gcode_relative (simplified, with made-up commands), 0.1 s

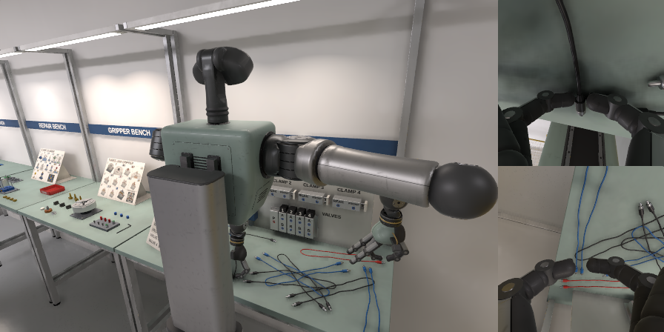R 244 -467 219, 8 3 -100, -35 94 0, 11, tips 0 -15 129, 23 102 130, 0 13 130, -23 102 130. L 184 80 2, -26 1 -96, 20 -98 -7, 11, tips 0 15 128, 23 -103 128, 0 -14 130, -23 -102 130. Base. Camera -594 -458 793, 83 47 -31, 47 -88 -5

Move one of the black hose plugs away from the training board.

T1 G91 G1 X0.0 Y-0.5 Z-0.2 A0.0 B0.0 C0.0 S11.4
T2 G91 G1 X-0.2 Y-0.7 Z8.7 A0.0 B0.0 C0.0 S13.1
